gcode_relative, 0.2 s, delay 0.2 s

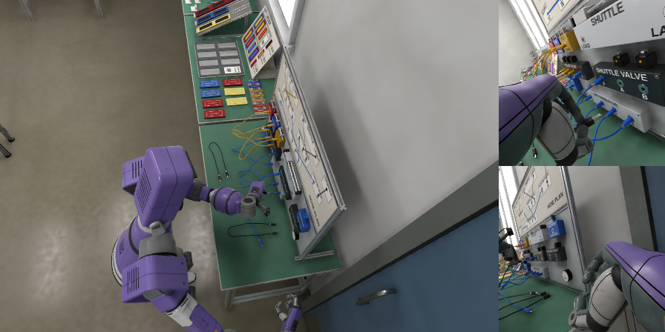R 475 -264 120, -10 86 -50, 80 37 47, 12, tips 18 28 106, 18 66 108, 6 43 74, -10 40 66. L 484 224 153, 32 21 -92, -30 -90 -32, 1, tips 19 -34 107, 19 -55 108, 7 -45 62, -11 -43 56. Base. Camera 167 -446 1576, 17 50 -85, 98 -19 8

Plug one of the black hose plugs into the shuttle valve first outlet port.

T1 G91 G1 X0.0 Y0.0 Z0.0 A0.0 B0.0 C0.0 S12.0
T2 G91 G1 X15.2 Y10.9 Z-2.1 A3.1 B-0.4 C6.2 S0.0
T2 M100 (thumb) -1.1 4.7 3.0
T2 M100 (index) -0.7 -3.0 3.1
